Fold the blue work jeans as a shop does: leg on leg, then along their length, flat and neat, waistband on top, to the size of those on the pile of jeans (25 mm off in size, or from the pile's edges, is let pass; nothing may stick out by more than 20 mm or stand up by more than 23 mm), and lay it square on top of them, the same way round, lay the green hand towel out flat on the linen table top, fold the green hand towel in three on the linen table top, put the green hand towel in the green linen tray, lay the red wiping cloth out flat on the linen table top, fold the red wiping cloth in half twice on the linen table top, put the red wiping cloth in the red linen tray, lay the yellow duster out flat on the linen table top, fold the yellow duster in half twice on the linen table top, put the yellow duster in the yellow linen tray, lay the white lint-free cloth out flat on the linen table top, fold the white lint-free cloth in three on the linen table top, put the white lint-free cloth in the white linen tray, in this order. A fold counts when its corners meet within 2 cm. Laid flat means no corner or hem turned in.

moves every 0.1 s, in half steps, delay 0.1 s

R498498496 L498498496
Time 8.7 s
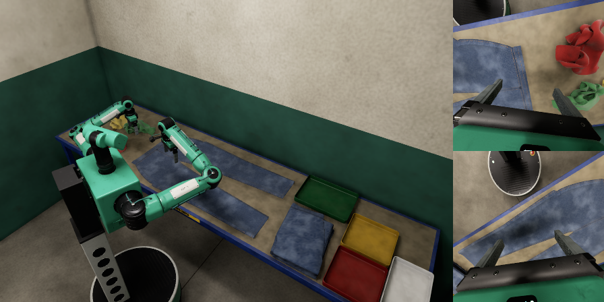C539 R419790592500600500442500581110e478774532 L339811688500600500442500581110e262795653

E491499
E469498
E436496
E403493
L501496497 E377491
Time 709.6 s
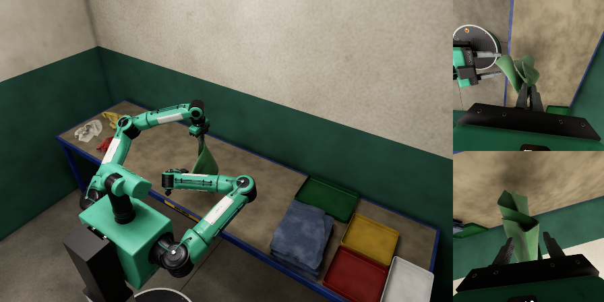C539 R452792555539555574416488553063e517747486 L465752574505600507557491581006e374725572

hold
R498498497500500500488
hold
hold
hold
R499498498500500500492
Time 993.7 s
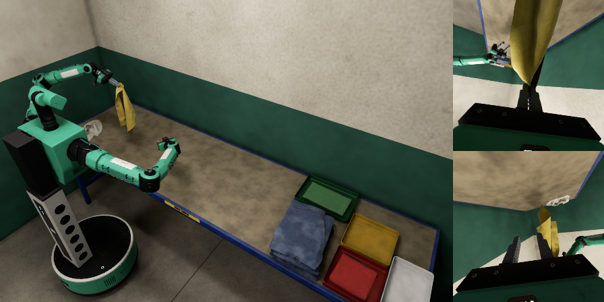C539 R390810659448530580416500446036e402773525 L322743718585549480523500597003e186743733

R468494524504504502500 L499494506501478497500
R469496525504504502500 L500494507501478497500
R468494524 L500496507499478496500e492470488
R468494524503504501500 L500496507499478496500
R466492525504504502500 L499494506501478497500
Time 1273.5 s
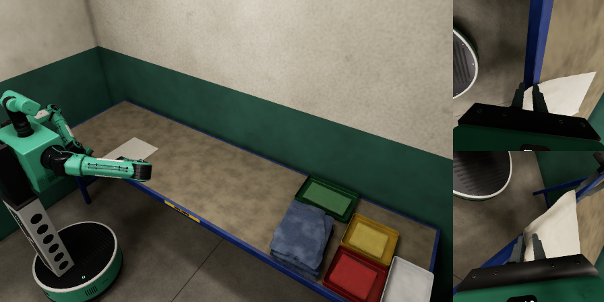C539 R313864636462581544448441562017e386778548 L264865669531587538555451567017e190795718

R518498477 L473496499495500506497
R518498477499500498500 L473496499493500507500
R518498480498500497500 L473496499492500506500
R509498489 L483498500
R501498494
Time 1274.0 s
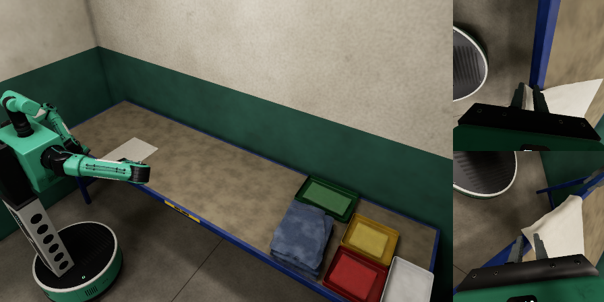C539 R318864631464583543446444563022e386775540 L257864669526591532558459570020e182792719

R499498498498500501503
hold
R497498499500500500494
hold
hold
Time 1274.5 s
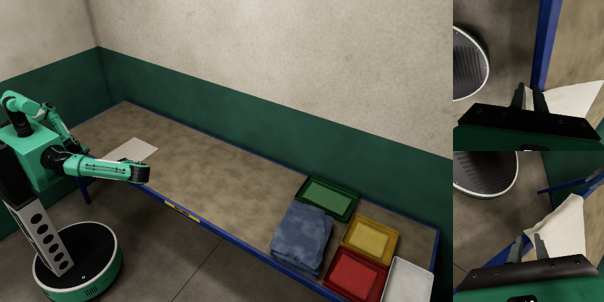C539 R319864630463583542446444563019e386774540 L256864669526591531558459571020e182792719

hold
R507482500499500498500e501484502 L497482507495498503500
R517464503e501470494 L499464516491496508503e492458510
R525450507498500497503 L503450525486496512500e489440512
R534446513495500496500 L508446533483496514495
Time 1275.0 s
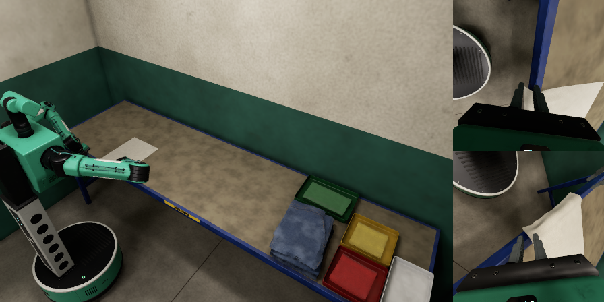C539 R321860630464583542446445563020e386771539 L256861671523593529558463573023e181788720

R543462531498504497494 L522460543487496509500
R550478548500506500500 L538474551
R550496555501508502500 L546492553498498501500
R551502560503508501500 L551500552
R548504559503508501500e502494545 L553504551500498500500
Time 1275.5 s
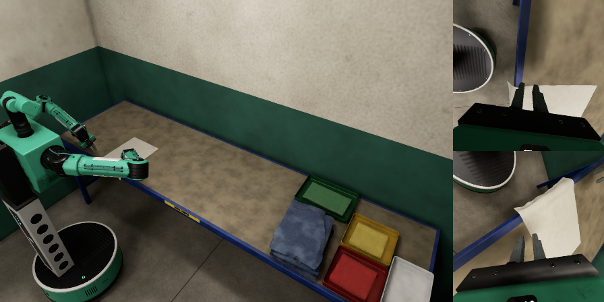C539 R333852640467584542448446567017e386767540 L264852683516597520558474577018e180778722

R548506559503508501500e503494547 L551502552
R548506559503510501503e502502545 L551502552502498499503e530492501
R548506559503510501500e501508543 L551502552
R549506556503508501496e500510542 L551500552502498499495
R550504558503508501495e500514542 L552500554500498500494
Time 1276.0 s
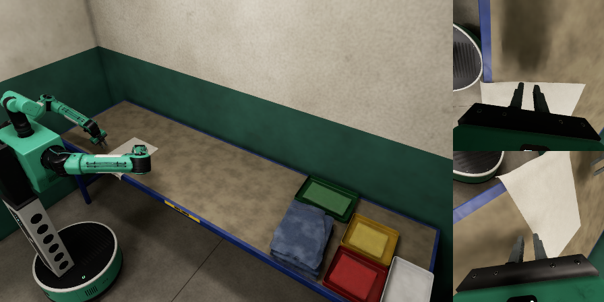C539 R346854656469583546454444569020e387766551 L279853698515597521557474578021e188777722

R548502559503508501500e498514543 L553500551
R550504558503508501500e497516546 L553500551
R550506558503508501500 L551502552502498499500e540502494
R550506558503510501500e493520546 L551502552e541500493
R548506559502510499500 L551500552e543502492
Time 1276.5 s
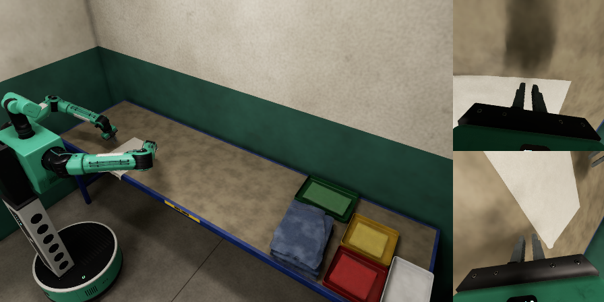C539 R360856672471582550460442571015e386770562 L293854712514597521556475579015e197777721

R546508556502508499500 L547504547500498500500e542508490
R537502547503506501500 L540500540
R527500532 L529500528
R513502515500504500500 L514500513
hold
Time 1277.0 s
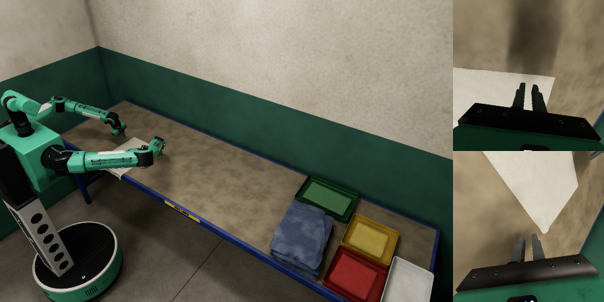C539 R372858686474581553465441573015e384775572 L305855724514597521555475580015e207778719

hold
hold
hold
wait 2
L496500498
hold
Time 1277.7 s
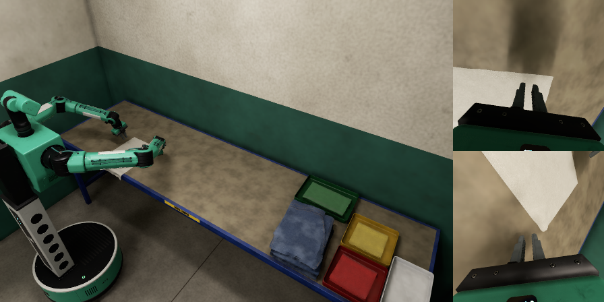C539 R372858687474581553466441573015e384775572 L306855725514597521555474580015e208778719

hold
hold
R497496502500492493500 L501498502502500499500
R495496506500484486500 L503500505
R494494512501476480500 L506502508
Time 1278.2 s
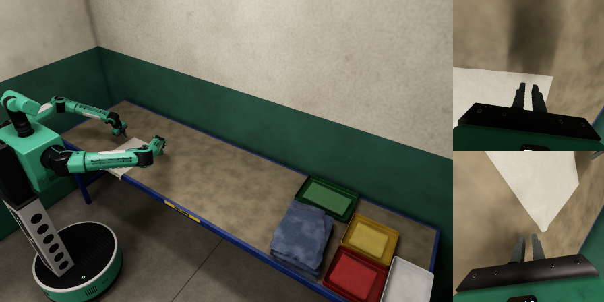C539 R372858687475582552461442572015e384775573 L306855725515596522555474579015e208778719

R493494515501472477500 L505502511501500497500
R491494516500470476500 L508502512
R490494514499470474500 L508502512502500499500
R490494514499472474500 L508502512502500499500
R493494515500472476500 L506502513
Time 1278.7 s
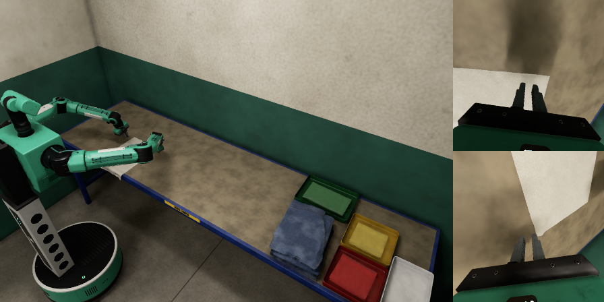C539 R371857691480586547435453559015e383773579 L308856728516596522555473579015e209779718

R493494515500470476500 L508502512502500499500
R494492516502470474500e490486534 L508502512503500498500
R493494515499470474500e490486534 L507502510
R493494515499472474500e489492530 L507500510e514500495
R493494515500472476500e489494530 L508500512502500499500
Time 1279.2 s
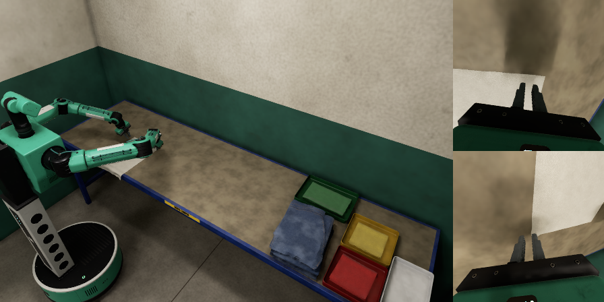C539 R369857696489590542410473535015e381769586 L311858731517596524554471579015e211781718

R493492515500470476500 L508498512
R492502513500470476500 L506508508502500499500
R494498516500470476500 L508500512
R495500513498470477500 L507502510502500499500
R494500512495470479500 L507502510
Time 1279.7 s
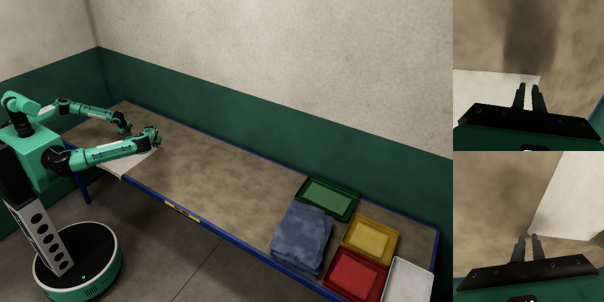C539 R368856700498592540400495508015e378767592 L314859735517595525554470578015e214781717

R495500511494468480500 L507502510502500499500
R494500512494466480500e484498533 L507502510503500498500
R494502509492468481500e484496533 L508502512
R494504509492468481500 L508502512
R496506508492468481500 L507504510502500499500
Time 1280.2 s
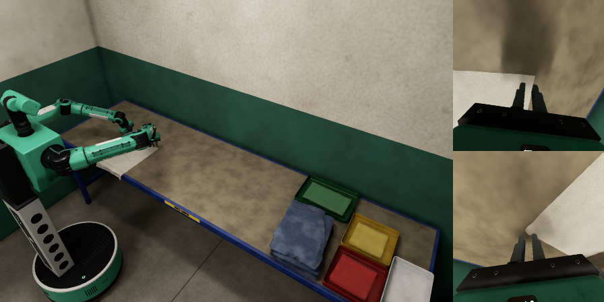C539 R367857703504594535403512478015e375766599 L316860738518595526554468578015e216782716

R495506511494468480500 L508502509
R497504509494468480500 L507502510502500499500
R495504511492468481500 L507502510
R495504511492468481500 L507502510503500498500
R495504511494468480500 L508504509
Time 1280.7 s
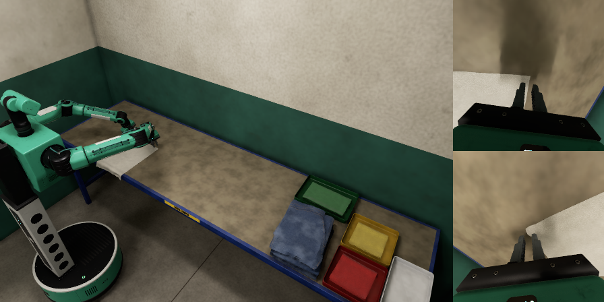C539 R367859707511595530418525448015e371766605 L319861741519594528553467578015e219783715

R495504511494466480500 L505508504
R495506511492468481500e480500531 L501510502
R494510509493470483500e479500529 L498512501
R494512509494474485500 L497514499
R498520504496484491500 L499512498
